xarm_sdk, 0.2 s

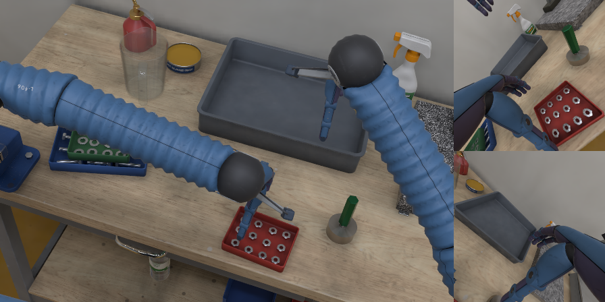R 786 -225 279, 0 0 -100, 100 0 0, 116, tips 15 -27 139, 23 111 142, 6 111 142, -11 111 137. L 638 -129 94, 0 1 -100, -100 6 0, 116, tips 15 27 138, 23 -111 142, 6 -111 142, -11 -111 138. Camera -94 -223 1105, 64 14 -75, 31 -95 8
right.set_servo_cartesian([786.4, -225.2, 279.1, -179.9, 0.0, 90.0])
right.set_gripper_position(850)
right.move_thumb(15.0, -27.0, 138.7)
right.move_index(23.1, 110.7, 142.2)
right.move_middle(6.1, 111.0, 142.1)
right.move_ring(-10.6, 111.5, 137.5)
left.set_servo_cartesian([638.3, -129.0, 94.3, 179.8, 0.4, -93.5])
left.set_gripper_position(850)
left.move_thumb(15.2, 27.4, 138.4)
left.move_index(22.9, -111.1, 142.1)
left.move_middle(5.7, -110.9, 141.9)
left.move_ring(-10.9, -111.2, 137.6)

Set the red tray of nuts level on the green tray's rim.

right.set_servo_cartesian([786.6, -225.1, 279.2, -180.0, 0.1, 89.9])
left.set_servo_cartesian([630.2, -159.0, 72.4, 179.8, 0.1, -94.7])
left.move_thumb(15.4, 28.0, 138.3)
left.move_index(22.8, -110.3, 141.9)
left.move_middle(5.6, -110.9, 141.8)
left.move_ring(-10.8, -110.6, 137.5)
